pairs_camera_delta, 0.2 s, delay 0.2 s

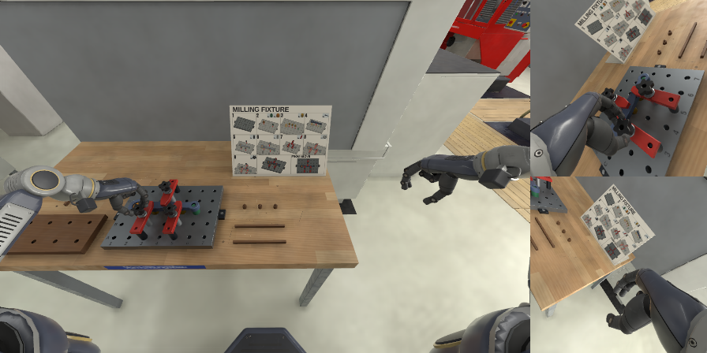R 396 40 502, 0 70 72, -44 -65 63, 41, tips 15 19 124, 24 74 125, 7 75 126, -10 40 66, -21 39 60. L -404 97 613, 1 71 71, -52 61 -60, 24, tips 16 -25 124, 24 -66 126, 6 -61 125, -10 -43 56, -22 -42 51. Base. Head 0 46. Camera 1481, 0 -70 -72

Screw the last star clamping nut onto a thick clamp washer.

R: position x=+0 y=+0 z=+0 grip=+1 thumb thumb_x=+0 thumb_y=+0 thumb_z=+0 index index_x=+0 index_y=+0 index_z=+0 middle middle_x=+0 middle_y=+0 middle_z=+0 ring ring_x=+0 ring_y=+0 ring_z=+0 little little_x=+0 little_y=+0 little_z=+0 | L: position x=+2 y=+0 z=+0 rotation rx=+0.4 ry=+9.4 rz=+9.0 grip=-15 thumb thumb_x=+0 thumb_y=-17 thumb_z=-5 index index_x=-2 index_y=+12 index_z=-3 middle middle_x=+0 middle_y=+5 middle_z=-2 ring ring_x=+0 ring_y=+0 ring_z=+0 little little_x=+1 little_y=+1 little_z=+0 | base forward=+0 left=+0 turn_left=+0.0
